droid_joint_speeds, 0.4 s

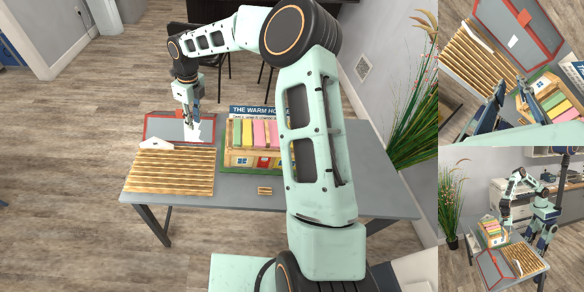R joints -5 50 39 78 -33 64 -14, 549 278 179, 0 0 -100, 88 -47 0, 30. Torso joints 405. Base. Camera -5 141 729, 63 5 -78, 7 -100 0

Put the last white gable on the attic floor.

[-0.47, 0.34, 0.03, -0.59, -0.12, 0.25, -0.36, 0.78, 0.000, 0.000, 0.000, 0.000]
